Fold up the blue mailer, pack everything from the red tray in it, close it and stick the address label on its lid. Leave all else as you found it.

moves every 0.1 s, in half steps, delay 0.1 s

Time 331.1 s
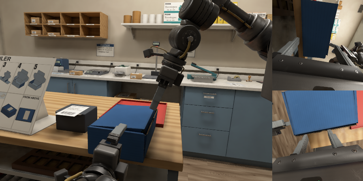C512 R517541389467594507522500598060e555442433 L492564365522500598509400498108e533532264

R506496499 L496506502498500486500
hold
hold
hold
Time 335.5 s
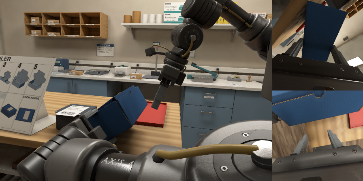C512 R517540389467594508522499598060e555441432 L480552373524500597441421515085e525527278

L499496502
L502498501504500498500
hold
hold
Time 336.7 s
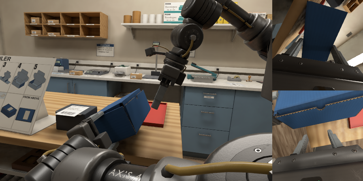C512 R517540389467594508522499598060e555441432 L483555372524500597455411511085e527529275

L521516495510500527500
L519518494510500527500
L516520495510500527500
L516520495510502527500
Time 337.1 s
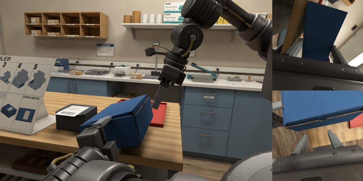C512 R517540389467594508522499598060e555441432 L487558372524500597473404507085e529531272

L517520497509500529500
L517520497508500526500
L514516498506500522500
L510510497505502516500
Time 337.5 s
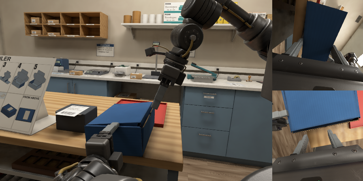C512 R517540389467594508522499598060e555441432 L490563371524500597492400502085e530532271

R497502500 L506504499
R493506502498500499500
R486512505
R481516506498502499500
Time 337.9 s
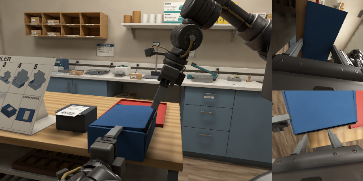C512 R517541389467594508522500598060e555442432 L491564371524500597500400500085e530533270

R478518506500502497500
R478520506500502497500
R477518508500502497500
R477516508
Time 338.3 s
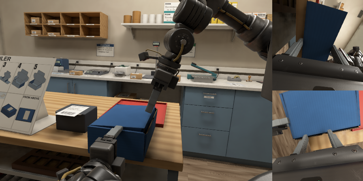C512 R513544390469595508523500597060e553445433 L491564371524500597499400500085e530533270

R480516507
R482520507
R489524505500500500500
R496526502
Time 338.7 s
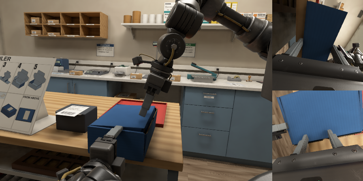C512 R508548391470595508524500597060e551449433 L491564371524500597499400500085e530533270

R500524500
R503518500
R503512500
hold
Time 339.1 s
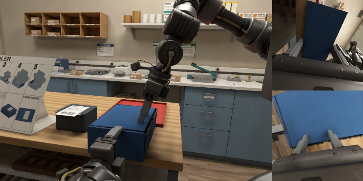C512 R508552392470595507524500597060e550452433 L491564371524500597500400500085e530533270

hold
hold
R502504501
R502508501
hold
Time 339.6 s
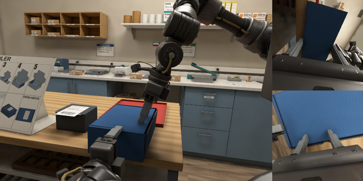C512 R508553392470595507524500597060e549453433 L491564371524500597500400500085e530533270

hold
hold
L500498500500500500517
hold
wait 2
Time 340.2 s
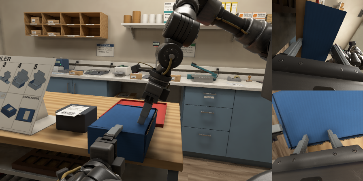C512 R508554392470595507524500597060e549453433 L491564371524500597500400500097e530532270

hold
hold
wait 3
L500502500
hold
